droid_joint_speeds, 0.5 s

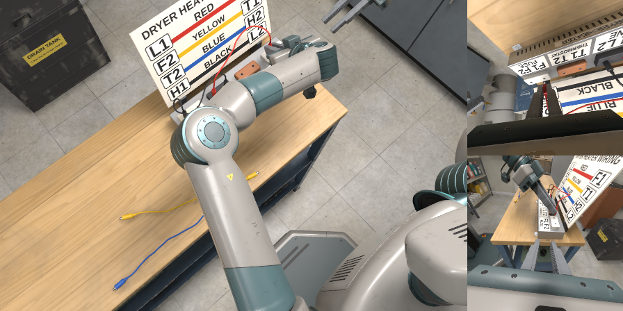R joints 99 75 -108 76 -27 76 -92, 589 -461 108, 15 83 -53, 98 -18 0, 28. L joints 105 -15 -105 85 -121 71 -84, 644 -279 109, 68 -19 -70, 27 96 0, 10. Torso joints 631. Base. Camera 248 229 1008, 25 -23 -94, -68 -73 0

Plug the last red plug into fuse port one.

[0.00, 0.00, 0.00, 0.00, 0.00, 0.00, 0.00, 0.78, -0.02, 0.00, -0.04, 0.04, -0.10, 0.00, 0.09, 1.00, 0.000, 0.000, 0.000, 0.000]
